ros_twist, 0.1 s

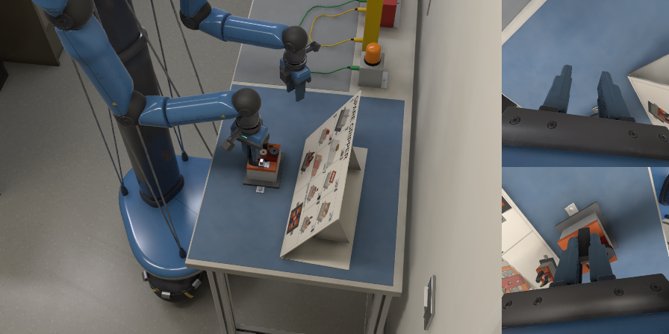R 398 3 148, 0 0 -100, -98 -20 0, 15. L 331 283 112, 1 0 -100, 96 -27 1, 36. Base. Camera 1196 -787 1682, -41 40 -82, 75 65 -6

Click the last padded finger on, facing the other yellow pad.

right_twist: {linear: {x: 0.013, y: 0.093, z: 0.004}, angular: {x: -0.03, y: 0.00, z: 0.96}}
right_gripper: {position: 0.000}
left_twist: {linear: {x: 0.000, y: 0.000, z: 0.000}, angular: {x: 0.00, y: 0.00, z: 0.00}}
left_gripper: {position: 0.036}
cmd_vel: {linear: {x: 0.000, y: 0.000}, angular: {z: 0.00}}
